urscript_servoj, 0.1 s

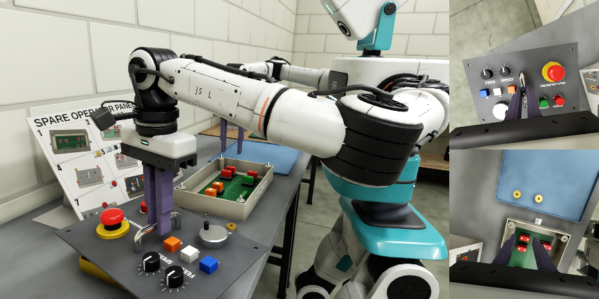R joints 98 42 -95 109 -84 88 -15, 428 -163 100, 0 0 -100, -99 14 0, 46. L joints 88 60 -76 86 88 -101 86, 496 393 128, 0 0 -100, 87 -50 0, 12. Torso joints 356. Base. Camera 336 829 407, 11 -95 -30, -99 -13 3
servoj([1.7160, 0.7278, -1.6572, 1.9048, -1.4662, 1.5408, -0.2552]) # right
rq_move(164) # right
servoj([1.5277, 1.0517, -1.3323, 1.5059, 1.5287, -1.7681, 1.4978]) # left
rq_move(232) # left
set_torso([0.356])
set_base([0.000, 0.000, 0.0000])

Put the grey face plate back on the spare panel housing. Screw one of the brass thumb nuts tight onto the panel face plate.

servoj([1.7237, 0.7903, -1.6491, 1.9111, -1.4602, 1.5600, -0.4598]) # right
rq_move(158) # right
servoj([1.5309, 1.0194, -1.3267, 1.6125, 1.5562, -1.7861, 1.4801]) # left
rq_move(255) # left
set_torso([0.355])
